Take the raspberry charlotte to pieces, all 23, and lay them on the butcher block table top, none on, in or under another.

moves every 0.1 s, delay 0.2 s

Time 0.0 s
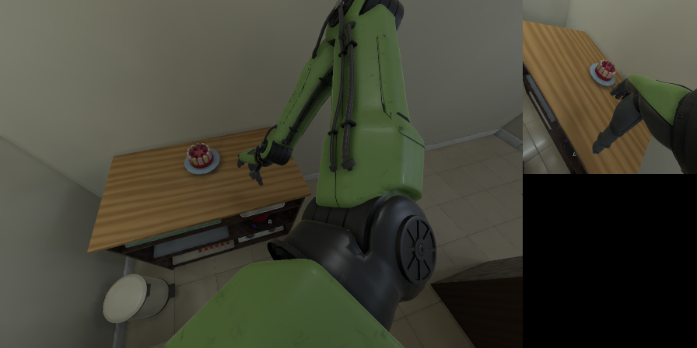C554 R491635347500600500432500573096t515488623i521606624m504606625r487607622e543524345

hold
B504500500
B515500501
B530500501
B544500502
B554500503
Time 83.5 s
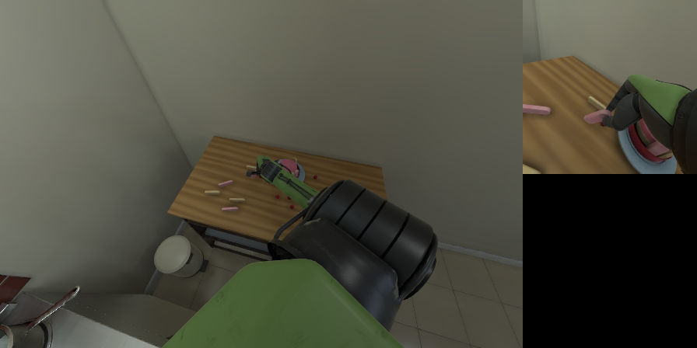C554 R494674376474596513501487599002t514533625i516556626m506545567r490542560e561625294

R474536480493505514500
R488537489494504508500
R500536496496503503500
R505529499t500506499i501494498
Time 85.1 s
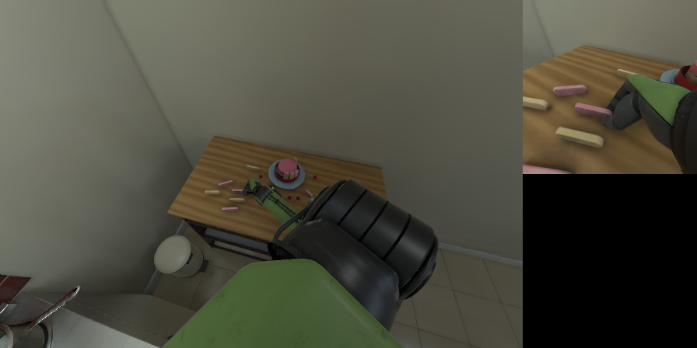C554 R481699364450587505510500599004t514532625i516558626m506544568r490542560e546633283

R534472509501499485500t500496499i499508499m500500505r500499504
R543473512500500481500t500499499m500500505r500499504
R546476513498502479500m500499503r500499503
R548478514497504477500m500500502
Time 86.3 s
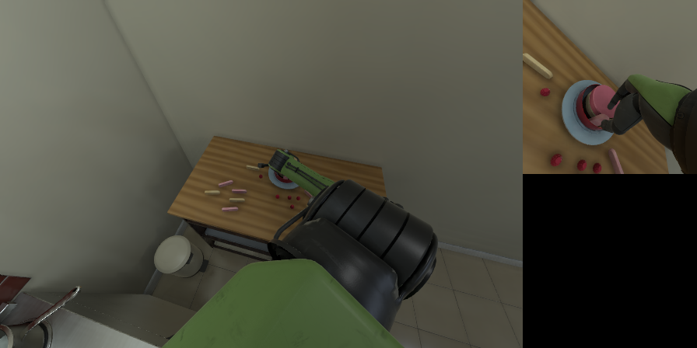C554 R532671378521598497525498597014t514527624i515567625m506543574r490540566e568618302

hold
R501509499499500501500t501503500i500496500
R501517499t501504500i500495500
R501517499499499502500i500495500
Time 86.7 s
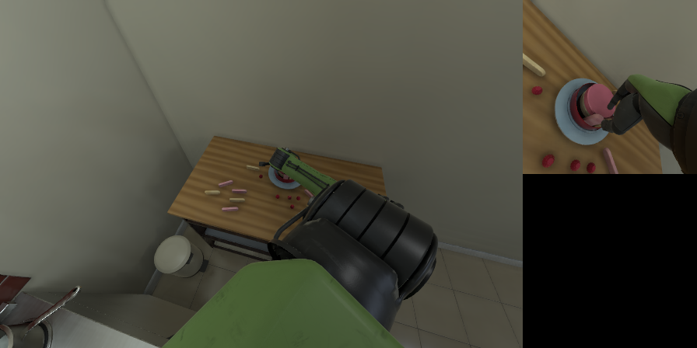C554 R533671378522597496526498597013t514527624i515567625m506543574r490540566e568617303

R500512500499499501500t500503500i500495500
R500507499t500503500i501495500
Ri501495500
R500503499t500503501i501494500
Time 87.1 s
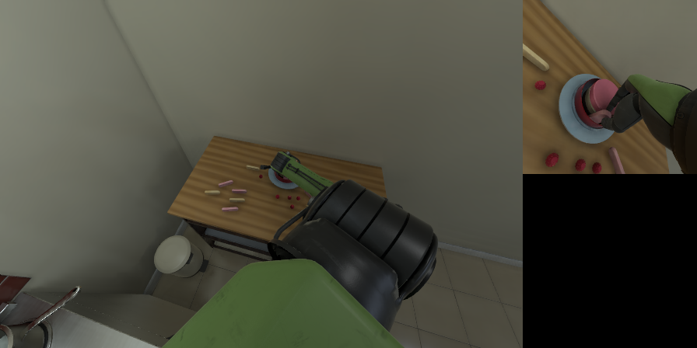C554 R533677378521598495525500597006t515531624i515561625m506543574r490540566e567618302

Rt500503501i501494500
Rt500499500i501493499
Rt500503499i500496499
R501500499t500508497i501493497m500500498r500500498
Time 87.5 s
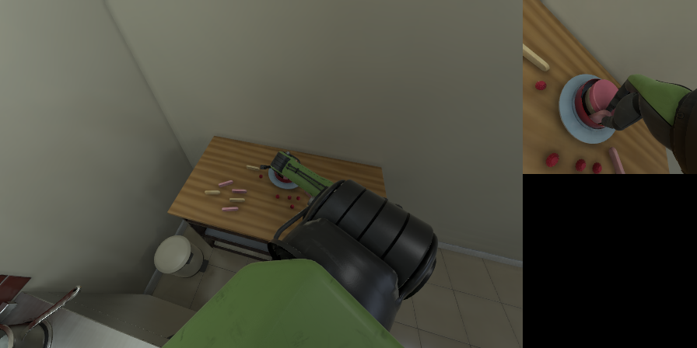C554 R533677378520598495525500597003t515532625i516557626m506544574r490540566e567618302

R500484499501501498500t501509498m500500497r500500497
R498468497503500497500t501509498m500500497
R491468485506492500500t501506499i501495499m500500497r500500497
R483480471506485505500m500500497
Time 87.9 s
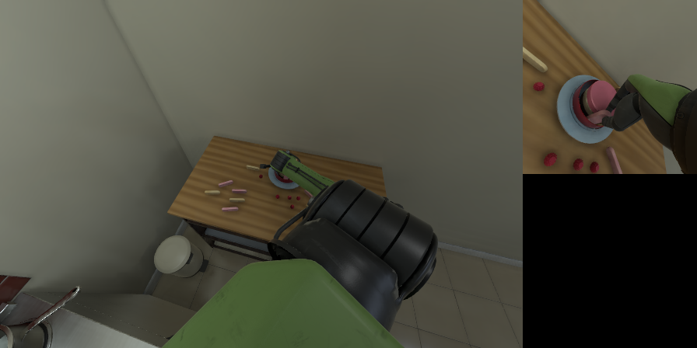C554 R533672378522597496525498597002t515533624i516556626m506544572r490540564e568618302

R476498458504481511500t500506498i501493498m500500497r500501498
R472512452501481515500t500507498i501492497r500501498
R472520452499483518500m500500498
R472521455498486519500t501507498i501493498
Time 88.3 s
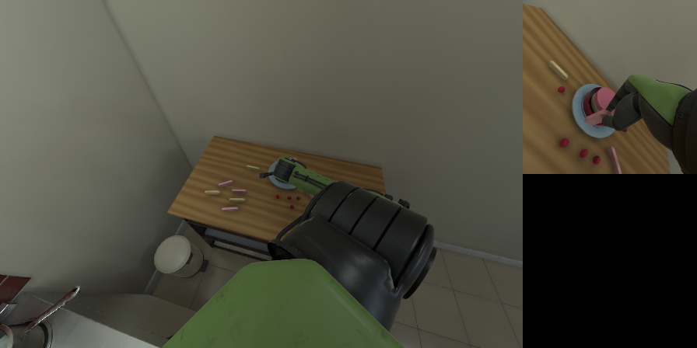C554 R525666366512599507505493600002t515533624i516556626m506544568r490541561e579613297

R474521457497489520500r500500499
R476520457496493522500
R477520458495497523500
R479523460495500523500
